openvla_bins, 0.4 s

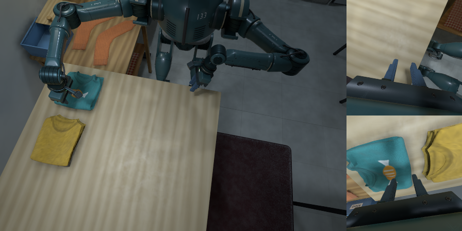R -492 -86 846, -27 28 92, -19 92 -33, 41. L 93 -145 881, -40 45 80, -1 -87 49, 34. Base. Camera 884, 4 -33 -94

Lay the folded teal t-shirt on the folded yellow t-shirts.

109 100 137 127 132 139 96 128 128 128 128 128 128 80 128 127 141
